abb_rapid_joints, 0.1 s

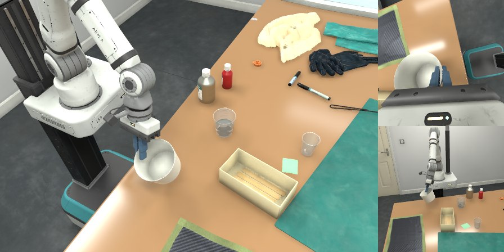R joints 14 16 121 -27 39 -74, 484 -174 139, 5 -30 -95, -98 16 -10, 6. Torso joints 530. Camera 909 -560 832, -37 57 -73, 87 49 -7
MoveAbsJ [14.5,15.7,121.0,-26.6,38.9,-73.9], vmax, fine, tool0;
g_MoveTo 5.8;
Set_torso [530.0];

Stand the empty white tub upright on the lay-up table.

MoveAbsJ [13.6,18.2,122.7,-43.8,39.3,-58.0], vmax, fine, tool0;
g_MoveTo 0.0;
